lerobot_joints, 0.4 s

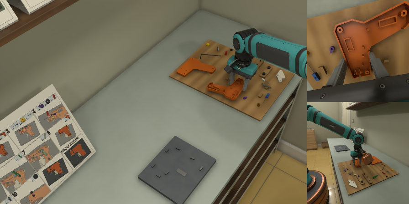R joints 10 5 108 0 67 59, 670 -110 33, 0 0 -100, 93 35 0, 51. Camera -65 717 1060, 60 -34 -73, -53 -85 -4
{"j1.pos": 10.3, "j2.pos": 4.6, "j3.pos": 108.1, "j4.pos": 0.3, "j5.pos": 67.2, "j6.pos": 58.8, "grip.pos": 46}

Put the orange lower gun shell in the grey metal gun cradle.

{"j1.pos": 10.3, "j2.pos": 4.2, "j3.pos": 107.1, "j4.pos": 0.3, "j5.pos": 68.6, "j6.pos": 58.8, "grip.pos": 41}
